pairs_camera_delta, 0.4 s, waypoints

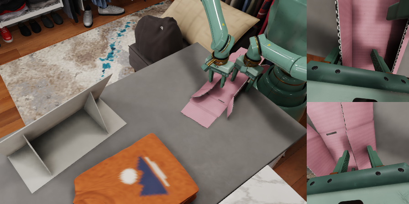R 279 -89 1205, 7 66 74, -77 -44 46, 46. L 390 -82 1229, -12 68 72, -64 -61 47, 71. Base. Camera 925, 0 -62 -78

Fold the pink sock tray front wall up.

R: position x=-3 y=-6 z=-2 rotation rx=+0.1 ry=+0.4 rz=-0.4 grip=+15 | L: position x=+1 y=+4 z=+6 rotation rx=-0.5 ry=+1.0 rz=-0.4 grip=+1 | base forward=+0 left=+0 turn_left=+0.0
